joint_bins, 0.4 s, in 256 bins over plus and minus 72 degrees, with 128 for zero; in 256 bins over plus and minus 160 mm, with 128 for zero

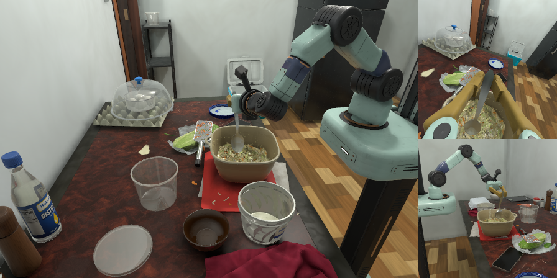R joints -16 43 105 -75 78 -32, 389 -126 985, 17 -94 -30, -99 -17 0, 13. Torso joints 708. Camera 534 583 1281, -8 -85 -51, -100 10 -1

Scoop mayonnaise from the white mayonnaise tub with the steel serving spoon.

128 128 128 128 128 128 0 128
